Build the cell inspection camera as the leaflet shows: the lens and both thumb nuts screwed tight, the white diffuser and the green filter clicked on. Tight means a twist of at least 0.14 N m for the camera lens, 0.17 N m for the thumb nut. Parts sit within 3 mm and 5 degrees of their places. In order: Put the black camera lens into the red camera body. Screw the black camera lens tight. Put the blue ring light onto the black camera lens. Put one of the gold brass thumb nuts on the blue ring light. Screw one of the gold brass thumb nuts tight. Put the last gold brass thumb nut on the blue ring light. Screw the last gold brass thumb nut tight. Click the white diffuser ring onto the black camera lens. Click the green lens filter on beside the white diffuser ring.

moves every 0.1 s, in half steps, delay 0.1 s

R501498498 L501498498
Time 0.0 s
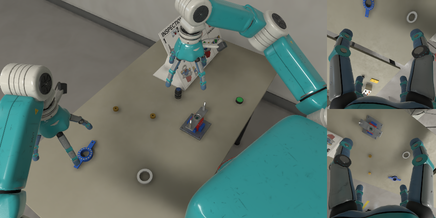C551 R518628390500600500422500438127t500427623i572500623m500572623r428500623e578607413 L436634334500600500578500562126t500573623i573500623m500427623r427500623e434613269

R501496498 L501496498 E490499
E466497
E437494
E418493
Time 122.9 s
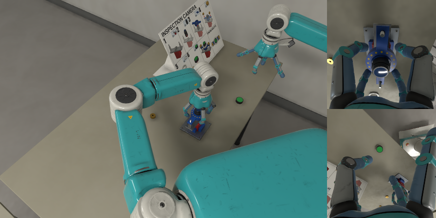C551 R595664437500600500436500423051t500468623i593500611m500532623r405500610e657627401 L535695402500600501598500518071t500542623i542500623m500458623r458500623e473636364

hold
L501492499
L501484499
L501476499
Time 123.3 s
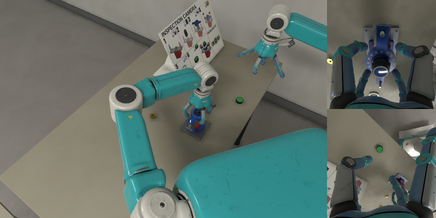C551 R595664437500600500436500423051t500468623i593500611m500532623r405500610e657627401 L535694403500600501598500518072t500543623i542500623m500458623r458500623e473635364

L501466499
L500456500
L500452500
L500452500
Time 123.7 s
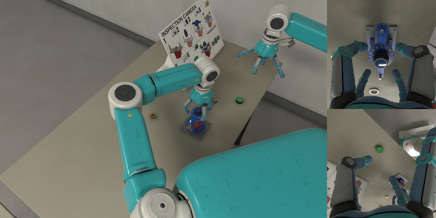C551 R595664437500600500436500423051t500468623i593500611m500532623r405500610e657627401 L535687403500600501598500518072t500543623i542500623m500458623r458500623e474630364

L500468500
hold
hold
hold
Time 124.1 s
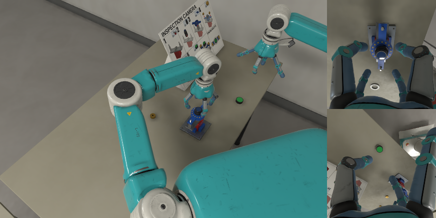C551 R595664437500600500436500423051t500468623i593500611m500532623r405500610e657627401 L535682403500600501598500518072t500543623i542500623m500458623r458500623e474629364

hold
hold
hold
hold
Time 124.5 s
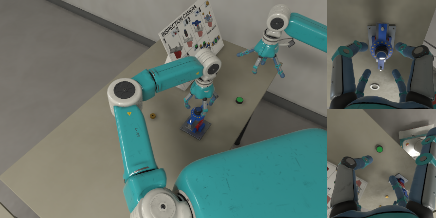C551 R595664437500600500436500423051t500468623i593500611m500532623r405500610e657627401 L535682403500600501598500518072t500543623i542500623m500458623r458500623e474629364

L492496501500494500500t500492500i492500500m500508500r508500500
L480494501500488500500t500488500i488500500m500512500r512500500
L473494503500484500500t500488500i488500500m500512500r512500500
L469492505500482500500t500498500i497500500m500503500r503500500
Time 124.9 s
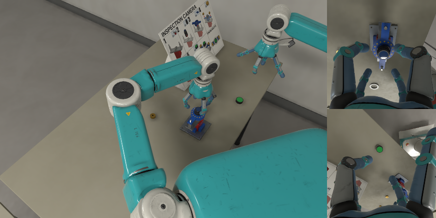C551 R595664437500600500436500423051t500468623i593500611m500532623r405500610e657627401 L532682403500600501597500523056t500534623i535500623m500465623r465500623e471628363

L466490505500480500500t500491497i486500496m500514496r514500496
L465490504500478500500t500498500i498500500m500502500r502500500
L461492505500476500500t500491498i487500497m500513497r512500497
L456494507500474500500t500501502i502500502m500498502r498500502
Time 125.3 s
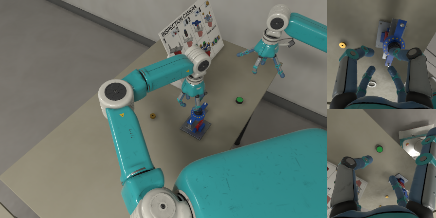C551 R595664437500600500436500423051t500468623i593500611m500532623r405500610e657627401 L525680405500600501592500538041t500528622i526500622m500474622r473500622e466627361

L452496509500472500500t500496499i493500498m500507498r507500498
L451498510500472500500t500502502i505500502m500496502r496500502
L451502513500472500500t500501501
L450506514500470500500
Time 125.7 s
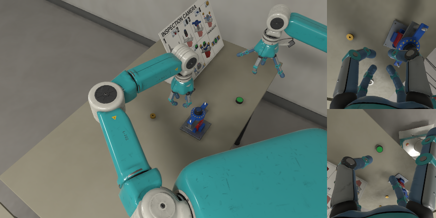C551 R595664437500600500436500423051t500468623i593500611m500532623r405500610e657627401 L514680408500600500583500556036t500526623i524500622m500476622r476500622e460628358

L448510513500468500500t500501500
L448512513500468500500i501500500
L448516513500470500500m500499500
L451518513501470501500
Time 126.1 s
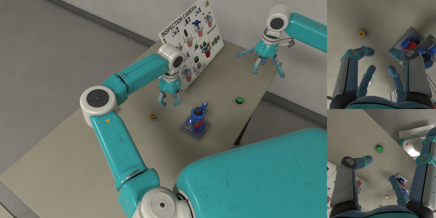C551 R595664437500600500436500423051t500468623i593500611m500532623r405500610e657627401 L503683411500600500567500574041t500528623i528500623m500473623r473500623e455629356

L453522511501468501500
L455524511500468500500
L462530509500470500500
L469534508500472500500
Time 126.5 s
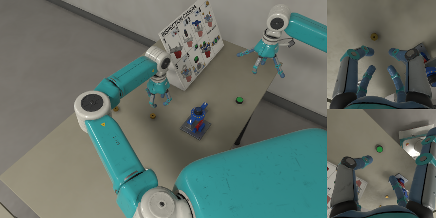C551 R595664437500600500436500423051t500468623i593500611m500532623r405500610e657627401 L493689414500600500548500588042t500528623i528500623m500472623r473500623e452633354

L478538504500472500500
L485540502500474500500
L493540499500476500500
L499538499500478500500
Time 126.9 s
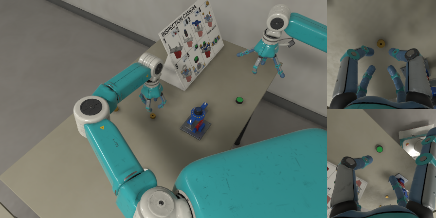C551 R595664437500600500436500423051t500468623i593500611m500532623r405500610e657627401 L489698415500600500529500596042t500528623i528500623m500472623r473500623e451637354

L499534499501480501500
L499530499501480501500
L501526499500484500500
L501520499501488499500
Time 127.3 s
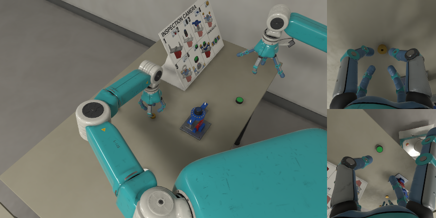C551 R595664437500600500436500423051t500468623i593500611m500532623r405500610e657627401 L488706415500600500514500599042t500528623i528500623m500472623r473500623e451641354

L501510499500492500500
hold
L501498499500500500500
hold
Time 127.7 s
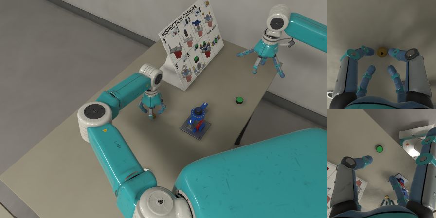C551 R595664437500600500436500423051t500468623i593500611m500532623r405500610e657627401 L489708415500600500510500600042t500528623i528500623m500472623r473500623e452642354

L499498499t500497500i497500500m500503500r503500500
L500504500t500495498i492500497m500509497r508500497
L500514503t500498500i497500500m500503500r502500500
L500522503t500494498i491500497m500510497r509500497
L501522501t500501501i502500501m500498501r498500501
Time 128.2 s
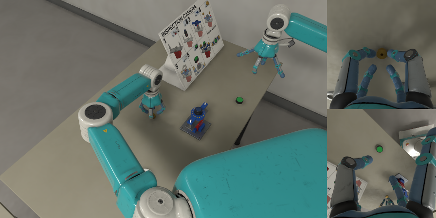C551 R595664437500600500436500423051t500468623i593500611m500532623r405500610e657627401 L488710416500600500510500600033t500524622i523500622m500478622r477500622e452644354

L503518500i502500501m500497501r498500501
L501514499
L500512497
L500508497
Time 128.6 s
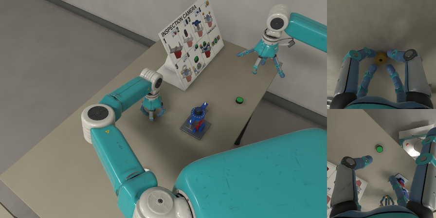C551 R595664437500600500436500423051t500468623i593500611m500532623r405500610e657627401 L489715416500600500510500600035t500525623i524500623m500476623r476500623e453646355

hold
hold
hold
Lt500495500i496500500m500505500r505500500
hold
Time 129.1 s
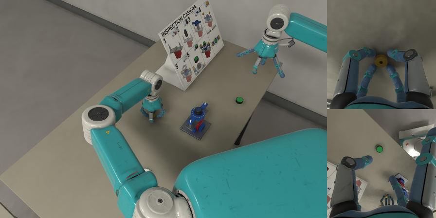C551 R595664437500600500436500423051t500468623i593500611m500532623r405500610e657627401 L489716416500600500510500600035t500524623i524500623m500476623r476500623e453646355

Li495500500m500505500
Lt500495500i495500500m500506500r505500500
Lt500495500i495500500m500505500r505500500
Li495500500m500506500r505500500
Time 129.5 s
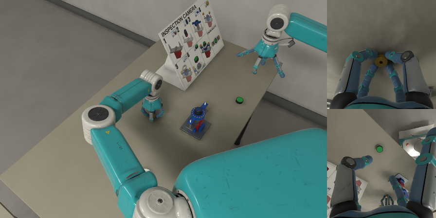C551 R595664437500600500436500423051t500468623i593500611m500532623r405500610e657627401 L489716416500600500510500600023t500518623i519500623m500482624r482500623e453646355

Lt500501500i499500500m500501500r505500500
Lt500497498i495500498m500506497r505500498
Lt500492496i489500494m500512493r511500494
Lt500489495i485500492m500516492r514500492
Lt500492496i488500494m500512494r511500494
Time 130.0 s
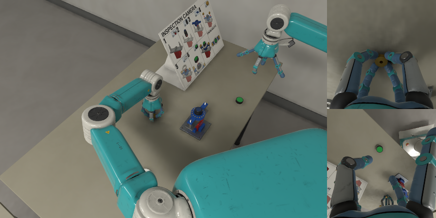C551 R595665437500600500436500423051t500468623i593500611m500532623r405500610e657627401 L489716416500600500510500600020t500517623i517500623m500484623r484500623e453646355

hold
Li489500495
Lt500492497
hold
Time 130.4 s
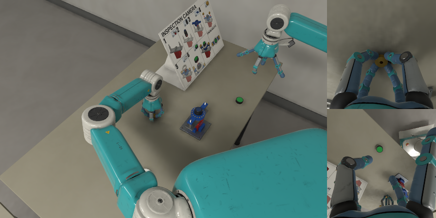C551 R595664437500600500436500423051t500468623i593500611m500532623r405500610e657627401 L489716416500600500510500600020t500517622i517500623m500484623r484500623e453646355

L501492499500498500500i488500494m500512494r511500494
L501482499500492500500t500491496m500513494r512500494
L501472499500488500500i487500494
L500466497500486500500
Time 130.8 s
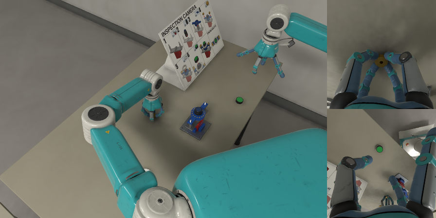C551 R595665437500600500436500423051t500468623i593500611m500532623r405500610e657627401 L489714416500600500506500600019t500517623i517500623m500484623r484500623e453645355

L500460497500482500500m500514494r513500494
L500456497500480500500t500490495i486500493m500514493
L503454497500478500500
L502452494500476500500m500515493r514501493
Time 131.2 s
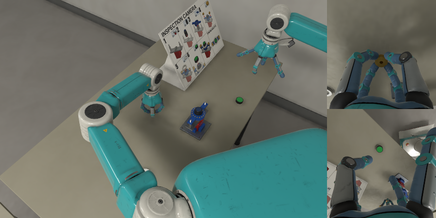C551 R595664437500600500436500423051t500468623i593500611m500532623r405500610e657627401 L489706416500600500493500600019t500516623i517500623m500484623r484500623e452640354

L504448493500476500500i485501493
L509444490500474500500t500490495m500515492
L518444486500472500500m500516492
L522448482500472500500t500489495i485501492r515501492
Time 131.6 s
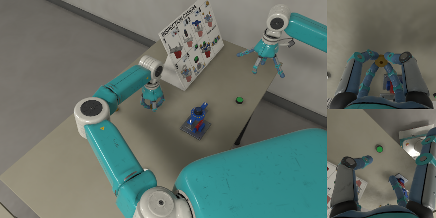C551 R595664437500600500436500423051t500468623i593500611m500532623r405500610e657627401 L490695414500600500474500596019t500516623i517500623m500484623r484500623e451635353

L527454476500472500500i484501492r515501492
L532458470500470500500
L538462467500470500500
L540464466500470500500
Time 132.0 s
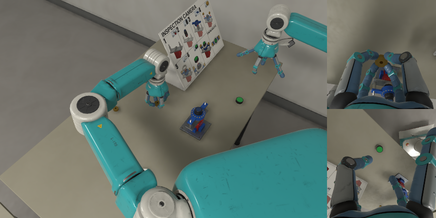C551 R595664437500600500436500423051t500468623i593500611m500532623r405500610e657627401 L496686409500600500453500588019t500516623i517500623m500484623r484500623e450629353

L545468468500470500500
L548472467500470500500
L550478467499470499500
L551482470499470499500
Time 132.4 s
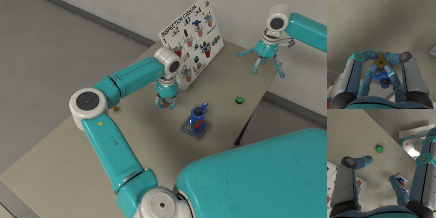C551 R595665437500600500436500423051t500468623i593500611m500532623r405500610e657627401 L506680402500600500435500576019t500516623i517500623m500484623r484500623e452626353

L551486470500470500500
L551490473500472500500
L549494474500474500500
L548498476500474500500
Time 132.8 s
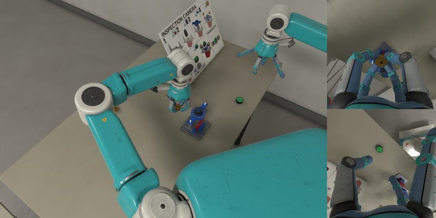C551 R595664437500600500436500423051t500468623i593500611m500532623r405500610e657627401 L517678396500600500420500560019t500516623i517500623m500484623r484500623e457623356

L543504479500478500500
L538514481500482500500
L526522486500488500500
L515526492
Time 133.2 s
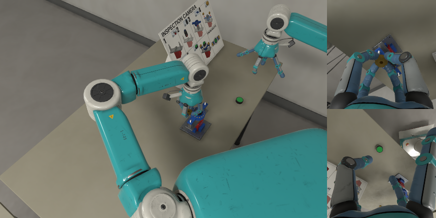C551 R595664437500600500436500423051t500468623i593500611m500532623r405500610e657627401 L525680392500600500412500547019t500516623i517500623m500484623r484500623e462624358

L507528495
L501526496e501508501
L500518497
hold
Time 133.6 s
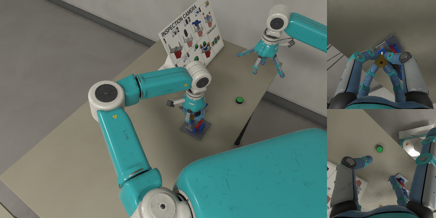C551 R595665437500600500436500423051t500468623i593500611m500532623r405500610e656628401 L526687391500600500411500546019t500516623i517500623m500484623r484500623e462626359

hold
hold
L500498497500498500500
hold
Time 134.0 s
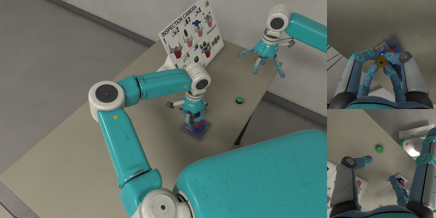C551 R595664437500600500436500423051t500468623i593500611m500532623r405500610e656628401 L526687391500600500411500546019t500516623i517500623m500484623r484500623e462626359

hold
L501498501
L502498504
L500498503
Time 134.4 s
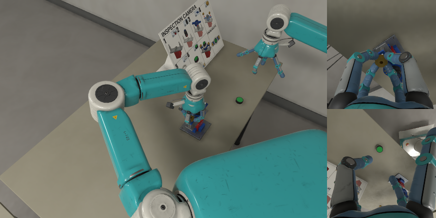C551 R595664437500600500436500423051t500468623i593500611m500532623r405500610e656628401 L526687392500600500411500545019t500516623i517500623m500484623r484500623e462626359

hold
Lt500489494i484501492m501516492r515501492
Li484501492m501516492r515501492
Li484501492m501516492r515501492
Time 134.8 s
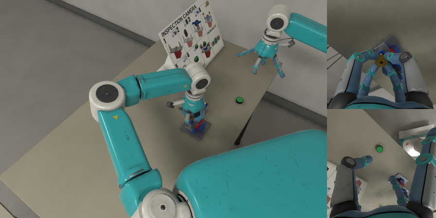C551 R595664437500600500436500423051t500468623i593500611m500532623r405500610e656628401 L526687392500600500411500545019t500516623i517500623m500484623r484500623e462626359

L501498499i484501492m501516492r515501492
Li484501492m501516492r515501492
L501500496i484501492m501516492r515501492
L501502496i484501492m501516492r515501492
Li484501492m501516492r515501492
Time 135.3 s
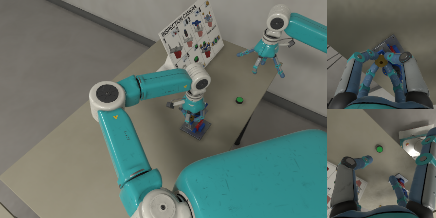C551 R595664437500600500436500423051t500468623i593500611m500532623r405500610e656628401 L526688392500600500411500545019t500516623i517500623m500484623r484500622e462627359

L501500499i484501492m501516492r515501492
L501500499i484501492m501516492r515501492
L500500497i484501492m501516492r515501492
L500500497i484501492m501516492r515501492
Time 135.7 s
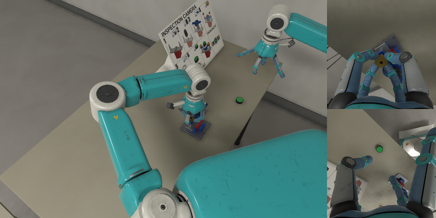C551 R595664437500600500436500423051t500468623i593500611m500532623r405500610e656628401 L527688392500600500411500545019t500516623i517500623m500484623r484500622e462627359

L500500497i484501492m501516492r515501492
L501502499i484501492m501516492r515501492
L500502500i484501492m501516492r515501492
Li484501492m501516492r515501492
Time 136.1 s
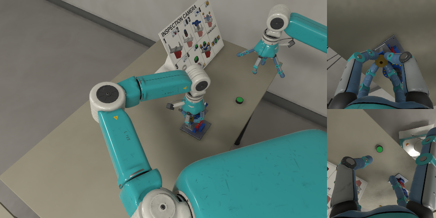C551 R595664437500600500436500423051t500468623i593500611m500532623r405500610e656628401 L526689392500600500411500545019t500516623i517500623m500484623r484500622e462628359

L501498499i484501492m501516492r515501492
L501500499i484501492m501516492r515501492
L500502497i484501492m501516492r515501492
L500502497i484501492m501516492r515501492
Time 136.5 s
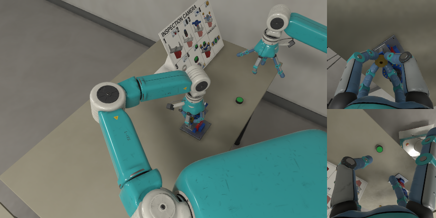C551 R595664437500600500436500423051t500468623i593500611m500532623r405500610e656628401 L526690392500600500411500545019t500516623i517500623m500484623r484500622e462628359

L501500499i484501492m501516492r515501492
L501502499i484501492m501516492r515501492
L501498499i484502492m501516492r515502493
Li484502492m501516492r514502493
Li484502492m501516492r514502493
Li484502492m501516492r515502493
Li484502492m501516492r515502492
Li484502492m501516492r515502492
L501498499500502500500i485502493m501515493r514502493
L501496499500516500500t500490495i486502493m501514493r513502494
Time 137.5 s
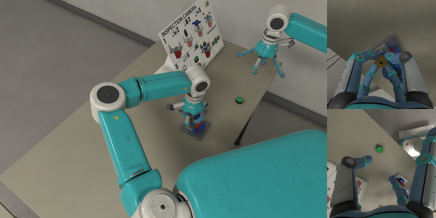C551 R595665437500600500436500423051t500468623i593500611m500532623r405500610e656628401 L526690392500600500411500545019t500516623i517500623m500484623r484500622e462628359

L501498499500536500500t500491496i487502494m501513494r512502495
L501498499500562500500i487502494m501513494r511502495
L501498499500584500500i488502494m501512494r511502495
L501498499500594500500t500491496i488502495m501512495r511502495
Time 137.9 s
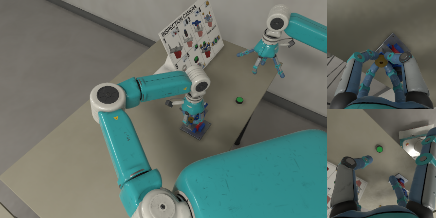C551 R595664437500600500436500423051t500468623i593500611m500532623r405500610e656628401 L527690392500600500431500573019t500516623i517500623m500484623r484500623e462629360

L501498499500596500500i488502495m501512495r511502495
L501498499500596500500i489502495m501511495r510502495
L501498499501596499500t500492496i488502494m501512494r510502495
L501498499501596499500i488502494m501512494r510502495
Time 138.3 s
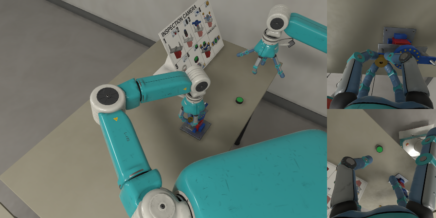C551 R595665437500600500436500423051t500468623i593500611m500532623r405500610e656628401 L527690392500600500496500600019t500516623i517500623m500483623r484500623e462631360

L500496500500596500500i488502494m501512494r510502495
L501498499501596501500i489502495m501512495r510502495
L501498499501598501500i489502495m501512495r510502495
L501496499500598500500i489502495m501512495r510502495
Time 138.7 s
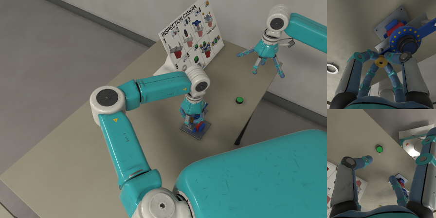C551 R595665437500600500436500423051t500468623i593500611m500532623r405500610e656628401 L527690392500600500562500578019t500516623i517500623m500483623r484500623e462632360

L500498500500596500500i489502495m501512495r510502496
L500498500500596500500i489502494m501512494r510502495
L501498499500596500500i489501494m501512494r510501495
L501498499500596500500i489501495m501512494r511501495
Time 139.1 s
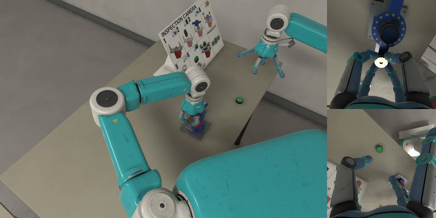C551 R595665437500600500436500423051t500468623i593500611m500532623r405500610e656628401 L526690392500600500598500518019t500516623i517500622m500483623r484500623e462633360

L501496499500596500500i489501495m501512494r511501495
L501498499500596500500i489501496m501512495r511501496
L501498499500598500500i489501495m501512495r510501495
L501498499500598500500i489501495m501512495r511501495
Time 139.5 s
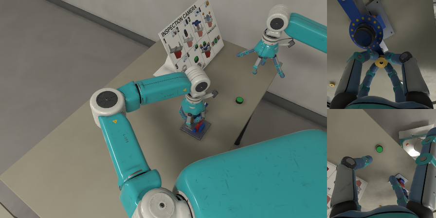C551 R595665437500600500436500423051t500468623i593500611m500532623r405500610e656628401 L526690392500600500586500449019t500516623i517500623m500483623r484500623e462634360

L503498500500596500500i489501495m501512495r511501495
L503498500500596500500i489501495m501512494r511501495
L501498499500596500500i489501495m501512495r511501495
L500498500500596500500i490501495m501512495r511501495
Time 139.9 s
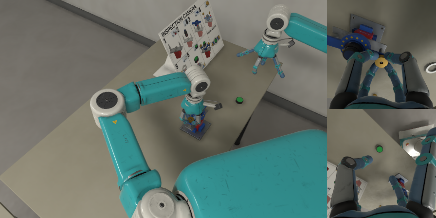C551 R595665437500600500436500423051t500468623i593500611m500532623r405500610e656628401 L527690392500600500532500405019t500516623i517500623m500483623r484500623e462635360

L500498500500596500500i490501495m501511495r511501495
L501498499500596500500i490502495m501511495r511502495
L501498499500596500500i489502495m501511495r511502495
L501496499500582500500i489502495m501511495r511502495
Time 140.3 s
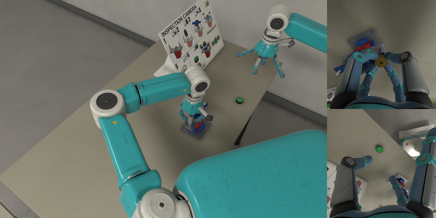C551 R595665437500600500436500423051t500468623i593500611m500532623r405500610e656628401 L526690392500600500462500407019t500516623i517500622m500484623r484500623e462636360

L501498499500560500500i490502495m501511495r511502495
L501498499500534500500i490502495m501511495r511502495
Li490502495m501511495r511502495
L501498499500502500500i490502495m501511495r511502495
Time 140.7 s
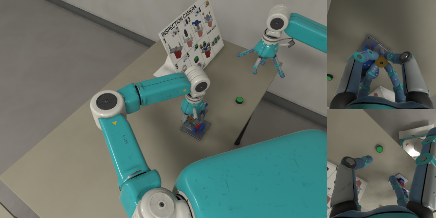C551 R595665437500600500436500423051t500468623i593500611m500532623r405500610e656628401 L526690392500600500430500428019t500516623i517500622m500484623r484500623e462636360

Li490502495m501511495r511502495
Lt500493497i491501497m501510496r509501496
Lt500497499i496501499m500504499r504501499
Lt500501500i501500500m500499500r499500500
Lt500502500i502500500m500498500r498500500
Lt500503500i503500500m500497500r497500500
hold
Lm500498500
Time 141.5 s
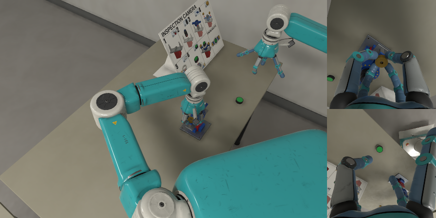C551 R595665437500600500436500423051t500468623i593500611m500532623r405500610e656628401 L527691392500600500430500428026t500520623i520500623m500481623r481500623e462636360

Lt500501500m500498500r498500500
L499496499500498500500t500501500i501500500
L500490500500482500500t500501500
L500484500500460500500t500501500i501500500m500499500r499500500
L501486499500430500500
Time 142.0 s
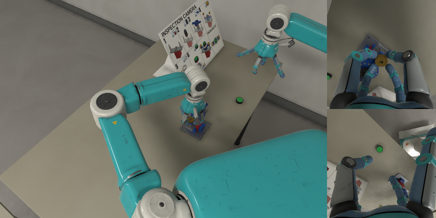C551 R595664437500600500436500423051t500468623i593500611m500532623r405500610e656628401 L527689392500600500441500419029t500521623i521500623m500479623r479500623e462636360

L500494497500404500500
L500498497500392500500
L501498499501388501500
L501498499501388501500
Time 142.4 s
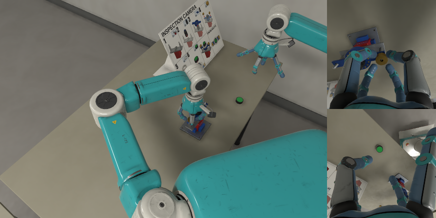C551 R595664437500600500436500423051t500468623i593500611m500532623r405500610e656628401 L526689392500600500514500401030t500521623i521500623m500479623r479500623e462635360

L501498499500388500500
L501498499501388499500
L501496499501388499500
L500496497500388500500
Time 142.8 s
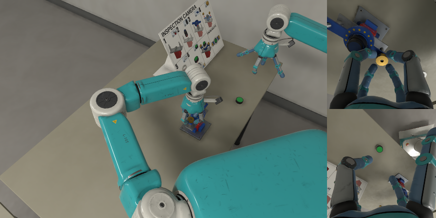C551 R595664437500600500436500423051t500468623i593500611m500532623r405500610e656628401 L527689392500600500582500443030t500521623i521500623m500478624r479500623e462634360

L500498497500388500500
L500498497500388500500
L501496499500388500500
L501496499500388500500
